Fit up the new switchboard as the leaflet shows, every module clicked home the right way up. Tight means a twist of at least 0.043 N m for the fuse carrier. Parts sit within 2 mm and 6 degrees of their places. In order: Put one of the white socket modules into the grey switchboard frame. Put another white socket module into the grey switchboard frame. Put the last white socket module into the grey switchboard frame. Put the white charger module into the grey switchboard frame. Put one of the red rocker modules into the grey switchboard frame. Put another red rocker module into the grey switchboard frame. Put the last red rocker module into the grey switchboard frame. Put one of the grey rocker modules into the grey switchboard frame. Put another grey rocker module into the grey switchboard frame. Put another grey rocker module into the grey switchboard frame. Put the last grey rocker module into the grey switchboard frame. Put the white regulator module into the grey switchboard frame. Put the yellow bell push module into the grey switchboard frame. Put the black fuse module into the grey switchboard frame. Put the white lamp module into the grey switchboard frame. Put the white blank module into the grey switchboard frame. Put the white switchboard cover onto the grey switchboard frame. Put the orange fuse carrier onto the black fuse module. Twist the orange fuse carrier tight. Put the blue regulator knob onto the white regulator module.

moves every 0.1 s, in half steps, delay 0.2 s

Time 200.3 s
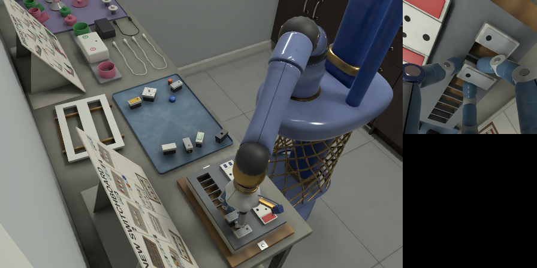C547 R538714371500600504412502452022t500482645i516510646m482510646e568619437

hold
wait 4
Rt500503499i493498497m507498497
R501498502t500501500i498499499m502499499
Rt500499500i501500500m499500500
Rt500498500i501501500m499501500
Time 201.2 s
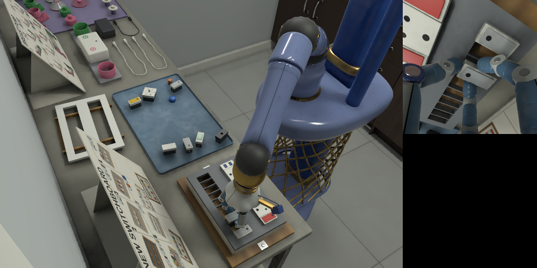C547 R538714371500600504412502452022t500482645i516510646m482510646e568619437

Rt500498500i501501500m498501500
Rt500497500i502501500m498501500
Ri502501500m498501500
Rm499500500
Rt500498500i502501500m499501500
Rt500497500i502501500
R500498500t500497501
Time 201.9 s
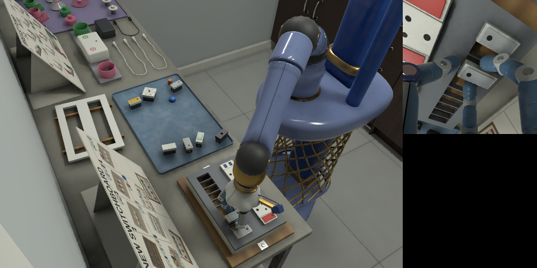C547 R538714372500600504412502452030t500478646i520512646m479512646e568619438

R500496500
R500494500i501501501m499500501
Ri501500500
R500498500
hold
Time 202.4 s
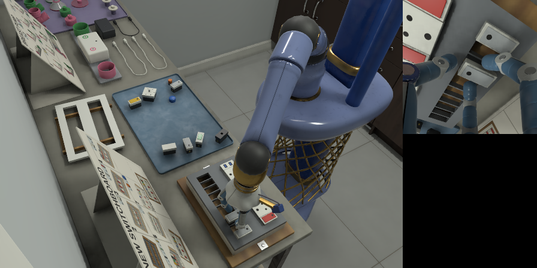C547 R538713372500600504412502452034t500475647i522513647m478513646e568619438

hold
R497488499
R493476499
R488476496494502500500
R486484497492502501500
R490492498494500500500
hold
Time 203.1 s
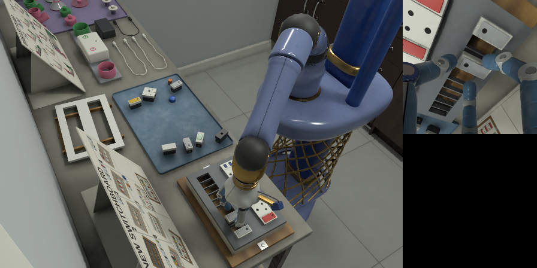C547 R536709371500600502412501453035t500475647i522512646m478513647e568617439

hold
Rt500503500i498499501m503498500
Rt500505500i496498501m505497500
Rt500505500i496498500m505497500
Rt500505500i495497500m505497500
Rt500505500i495497500m505497500
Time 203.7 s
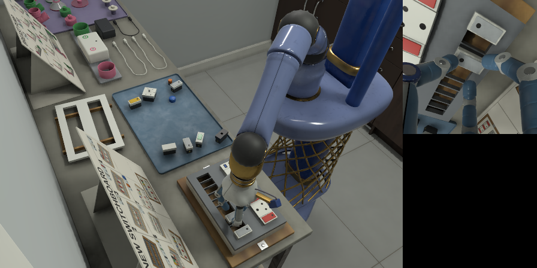C547 R535708370499600500412499453031t500477647i521512647m480511647e568616440

Rt500505500i495497500m505497500
Rt500505500i495497500m506497500
Rt500505500i495497500m506497500
Rt500505500i495497500m506497500
Rt500505500i494497499m506497499
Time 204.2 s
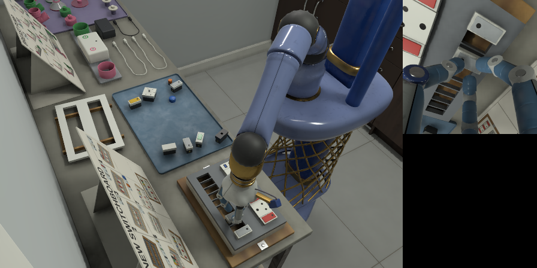C547 R535708370499600500412499453015t500485647i514508647m487507647e568616440

Rt500505500i494497499m506497499
Rt500505500i495497500
Rt500505500i495497500m503498500
Rt500504498i495497497m505497497
Rt500508496i490494494m511494494
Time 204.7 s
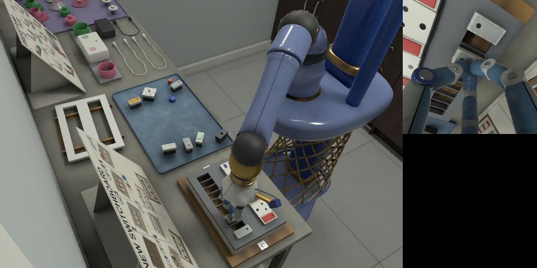C547 R535708370499600500412499453001t500491647i507504647m493504647e568616440

Rt500510495i488493492m513492492
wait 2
R500502500
R500504500t500509495
R500506500
R502508499
R502508499
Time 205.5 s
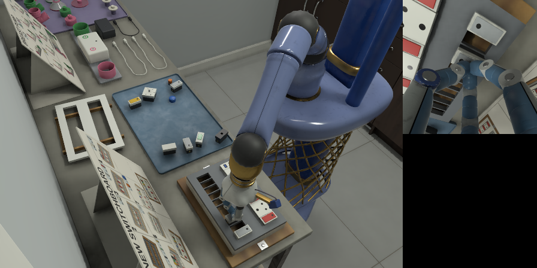C547 R535709370499600500412499453000t500493647i506504647m494503647e568617440

R500508500
R500510500
R500508500
R500508500
R500510500
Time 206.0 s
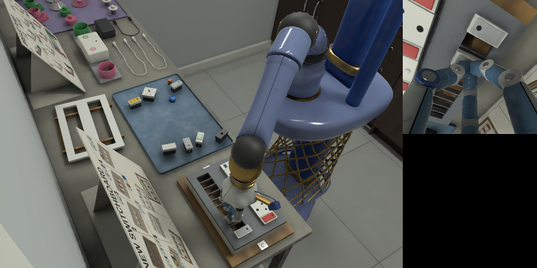C547 R535711370499600500412499453000t500493647i506504647m494503647e568617439

R500510500
R502512499
R502514499
R502516499
R502518499
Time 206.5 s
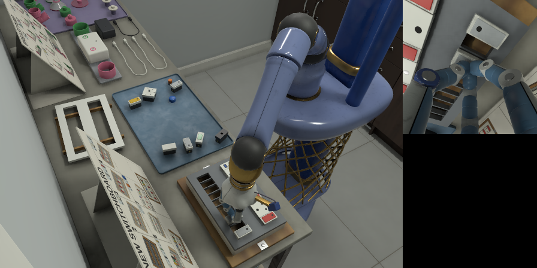C547 R535712370499600500412499453000t500493647i506503647m494503647e567618439

R502516499
R500516500
R500516500
R499500498
hold
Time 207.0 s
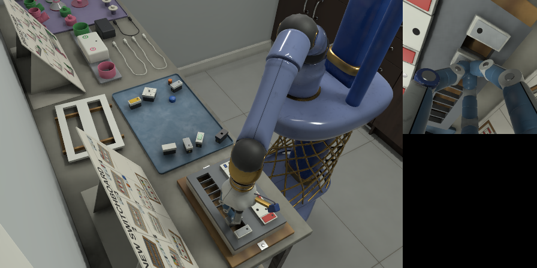C547 R535713370499600499412499453000t500493647i506503647m494503647e567618439

R502502499
hold
hold
hold
R499488507
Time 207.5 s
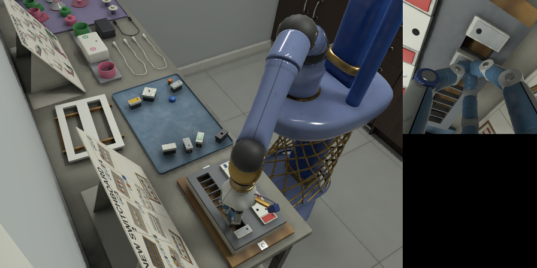C547 R535713370499600500412499453000t500493647i506503647m495503647e567618439

R496478517m512493493
R491474541500498500500t500506497i492496495m508495495
R483476563500496500500t500502499i497498498m503498498
R477478579500496500500t500493499i506503499m494503499
R474482587502496499500t500498499i501501499m498501499
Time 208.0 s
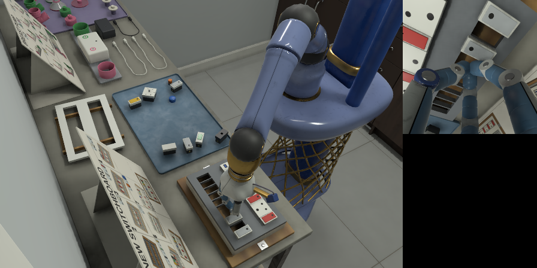C547 R534709377499600499412499452000t500493647i506504647m494503647e568614442

R473486590502496499500t500494500i505503500m494503500
R473490590502496499500t500498500i503502500m497502500
R473490590502496499500t500492500i507504500m493504500
R473492590502496499500t500489500i510506500m490506500
R473494591502496499500t500489500i510506500m490506500
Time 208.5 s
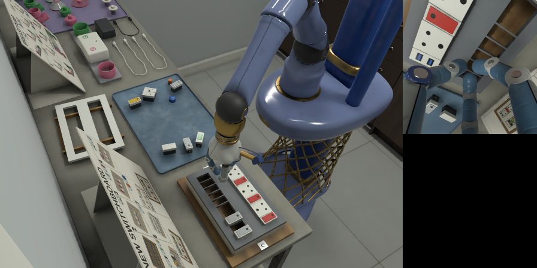C547 R527705401499600499414499448009t500487646i511506646m489506647e567601458

R473494590502496499500
R474498589502496499500
R474500589502496499500
R474498589502496499500
R474498589500496500500
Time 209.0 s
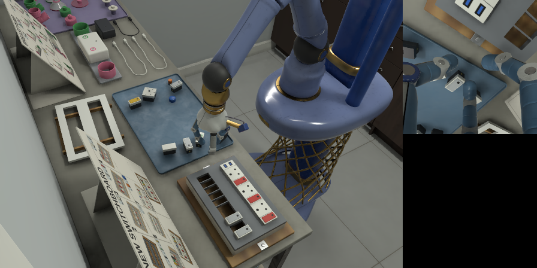C547 R519704426500600499417499445033t500475646i521512646m479512646e568594471

R473500590500496500500
R471502592502496499500
R470502593
R472502594502496499500
R473502591
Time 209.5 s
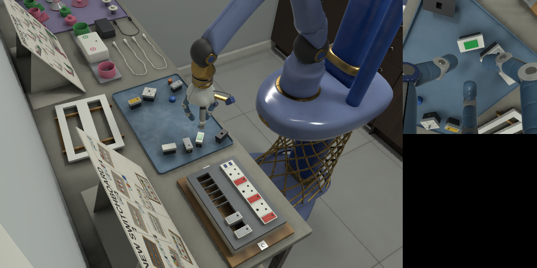C547 R512704452500600499419499442034t500475646i522513646m478512646e568591482

R471502592503496501500
R473504591503496501500
R475504591500496500500
R475506591500496500500
R474508589503496501500
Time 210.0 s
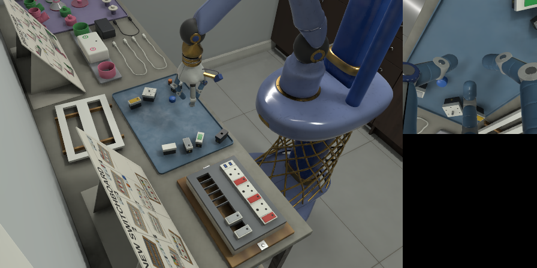C547 R505705478500600500421500438034t500475646i522513646m478512646e566590491

R474512587503496501500
R474516589500496500500
R475520591500496500500
R479522585
R483524568503496501500
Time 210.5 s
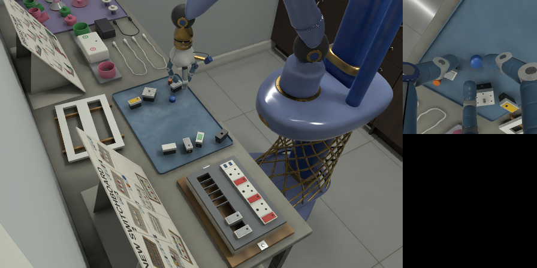C547 R498708503500600499424500435034t500475646i522513646m478512646e561593499

R486524549
R492524527
R496522510
hold
R500502500500500500500
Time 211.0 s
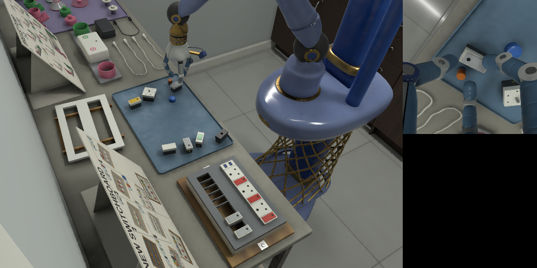C547 R494715517500600500425500434034t500475646i522513646m478512646e554597506

hold
hold
R499506498
R498512496
R498516496
R499518498
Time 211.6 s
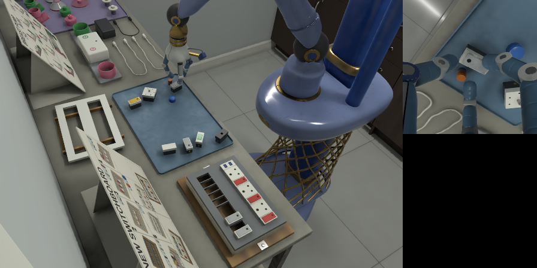C547 R494716517500600500425500434034t500475646i522513646m478512646e552598506

R499518498
R499518498
R500514500
R500508500
R500504500
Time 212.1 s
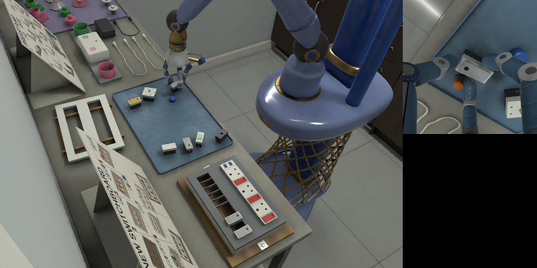C547 R493721516500600500425500434034t500475646i522513646m478512646e549601506

hold
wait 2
Rt500504500i497498500m504498500
hold
Rt500504500i497498500m504498500
Rt500504500i496498500m504498500
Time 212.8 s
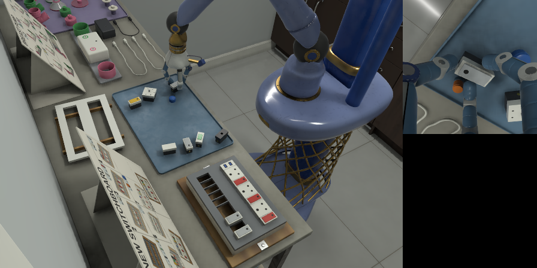C547 R493723516500600500425500434033t500476646i521512646m479512646e549601507

Rt500504500m504497500
Rt500499500i499499500m500499500
Rt500503499i496498499m504497498
Rt500506497i492496496m508496495
Rt500508496i491495495m510495495
Rt500507497
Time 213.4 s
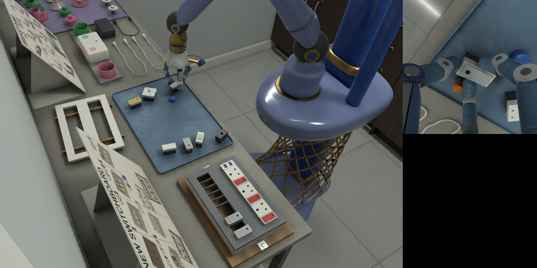C547 R493723516500600500425500434025t500479647i518510647m482510647e549601507

hold
R500492500
R501480502m509496496
R503464501
R502450499
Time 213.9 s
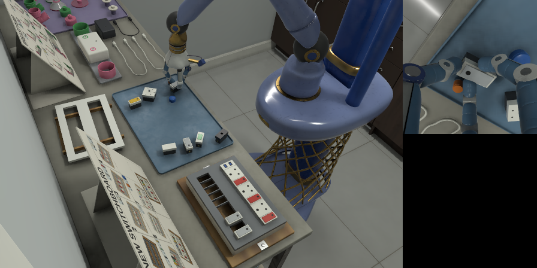C547 R493722516500600500425500434022t500481646i517510646m484509646e549601507

R506448482500502500500
R512456456
R518468434500502500500
R519478427499504498500
R519484427499504498500
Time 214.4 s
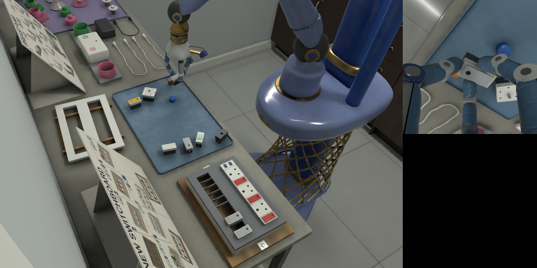C547 R495710512500600500425500434022t500481646i517510646m484509646e557595504

R522490423
R524490423498502501500
R524490423497504499500
R524490423499504498500
R527494426499504498500
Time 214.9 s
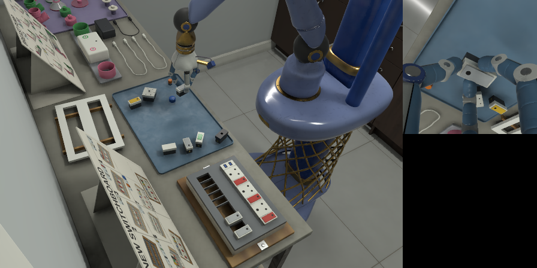C547 R501706491500600500423500436022t500482646i517510646m484509646e564591496

R529494425
R527494424498502501500
R525496425500504500500
R524496423499504498500
R522496423
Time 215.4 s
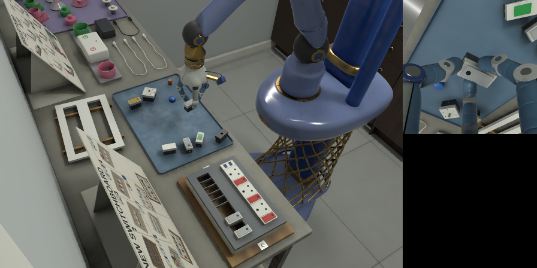C547 R508704469500600500421500439022t500482646i517510646m484509646e568590489

R524496427498502501500
R524498427498504501500
R523498425499504498500
R522496423499504498500
R523496425
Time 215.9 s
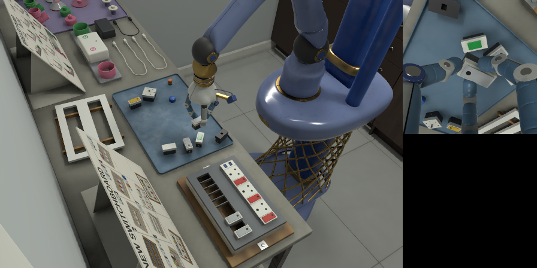C547 R515703448500600500419500442022t500482646i517510646m484509646e569590482

R523496425498502501500
R522498423498504501500
R525502425
R524502423497502499500
R524502423497504499500
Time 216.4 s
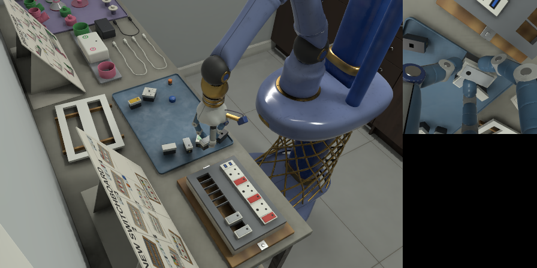C547 R521702427501600500417500445022t500482646i517510646m484509646e569593473

R525502426
R525500426500502500500i491496496m510497496
R525500425500504500500
R523502425
R524502427498502501500
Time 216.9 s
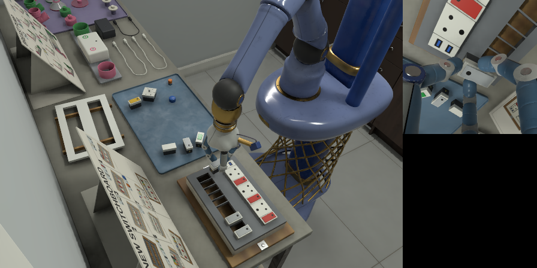C547 R528703405501600500415501447022t500482646i517510646m484509646e568598462

R523500425498504501500
R523502425497504499500
R523506425
R523506425498502501500
R523506432498504501500
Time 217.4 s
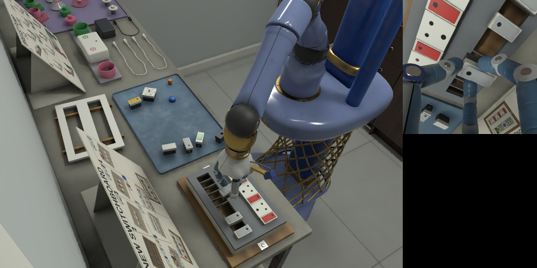C547 R534703384502600499413501450022t500482646i517510646m484510646e568606450

R518508445
R511510465i490497496
R507514482
R502512495
hold
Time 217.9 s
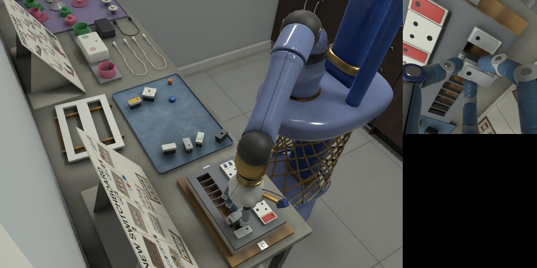C547 R539706367502600499412501452021t500482646i517510646m484510646e569616439

hold
hold
hold
R500500500
R502500499500504500500
R503502501500508500500
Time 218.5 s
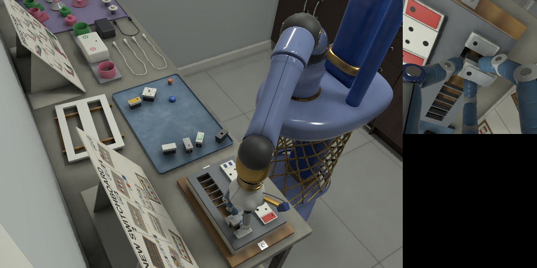C547 R539707367501600498412501452021t500482646i517510646m484510646e569617438

R503502501
R504500500
R504502500
R502506499
R500508500
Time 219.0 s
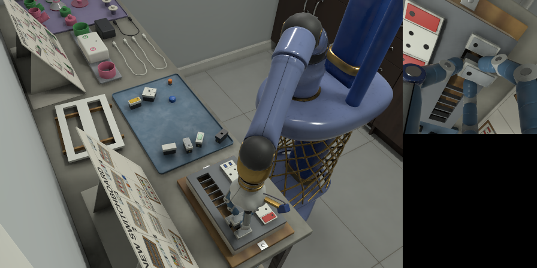C547 R540708367501600498411500455021t500482646i517510646m484510646e570617438

R498508501
R500506500
R500506500
R500504500
R500504500
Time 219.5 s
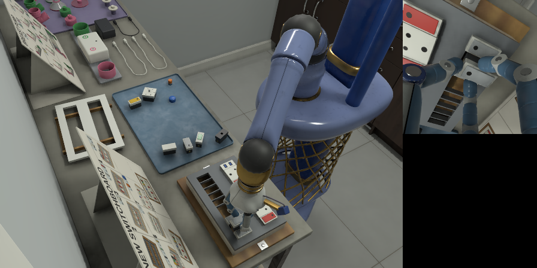C547 R540710367501600498411501455021t500482646i517510646m484510646e569618438

R500506500
R500508500
R500506500
R500506500
R500508500
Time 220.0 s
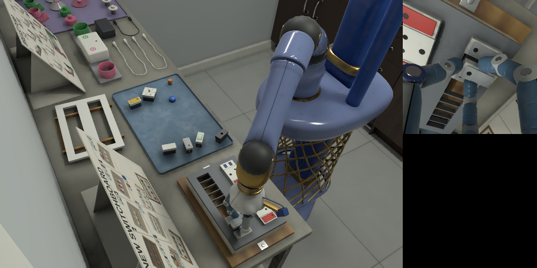C547 R540712367501600498411501455021t500482646i517510646m484510646e569618437

R500500500
hold
hold
Rt500504499i489498496
hold
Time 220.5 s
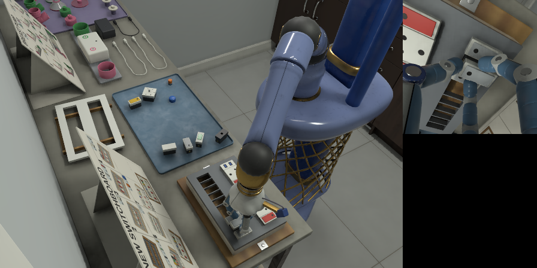C547 R540712367501600498411501455021t500482646i517510646m484510646e569619437

hold
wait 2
R503500501499500498500
hold
R502502499
R502504499t500503498i489496495m510497496
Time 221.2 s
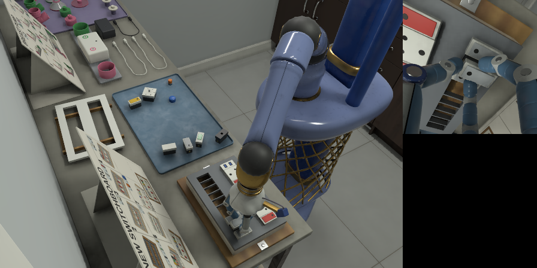C547 R540712367502600498411501455021t500483646i517511646m484510646e569619437

hold
R500502500
hold
hold
Rt500503499i490497496m509497496
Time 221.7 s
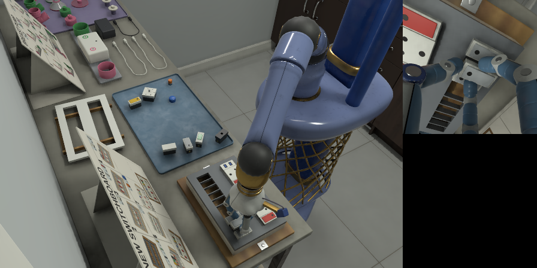C547 R540713367502600498411501455022t500483645i517510646m484510646e569619437

Rt500501499i496499498m504499498
Rt500499500i501500500m499500500
R500498500i501501500
Rt500498500i501501500m499501500
Rt500497500i502501500m499501500
Rt500496500i503502500m497502500
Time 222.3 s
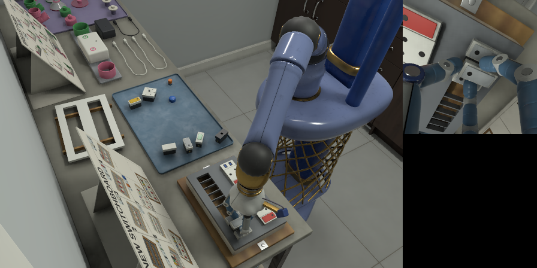C547 R540713367502600498411501455024t500482645i518511646m482511646e569619437

hold
Rt500497500i501501500
Rt500498501i501500500m498501500
Rt500498501
R501498502t500498501
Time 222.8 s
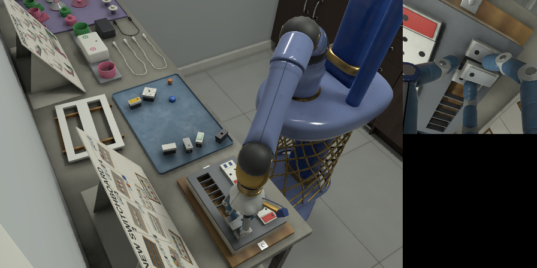C547 R540713367502600498411501455033t500476646i521513646m479513646e569619437

R501494502
hold
hold
R497488499
R492478497
R489478494501500502500
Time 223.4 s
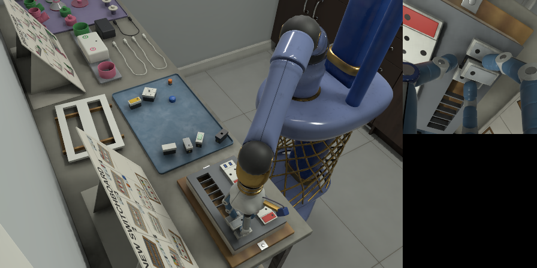C547 R540712367502600498411501455035t500475647i522513646m478513646e569618438

R488484492502500506500
R491490495
R497496499
hold
Rt500503500i498499500m502499500
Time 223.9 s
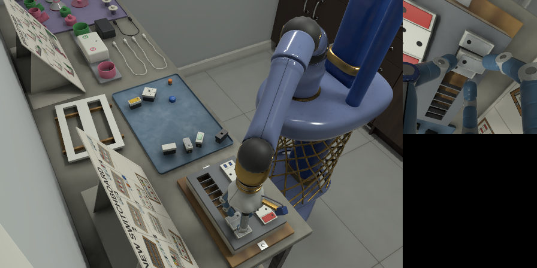C547 R538707365500600499411499455035t500475647i522513646m478513646e569619437

Rt500505500i496498500m503497500
R500500500m503497500
Rt500505500i496498500m504498500
Rt500505500i496498500m504498500
Rt500505500i496498500m504498500
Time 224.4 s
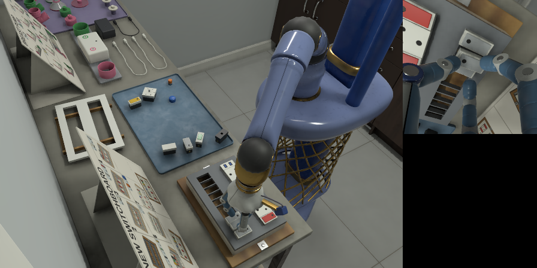C547 R538707365500600499411499455027t500479647i519511646m481511646e569619437

Rt500505500i496498500m504498500
Rt500505500i496498500m504498500
Rt500505500i496497500m504498500
Rt500505500i496497500m504498500
Rt500505500i496497500m504497500
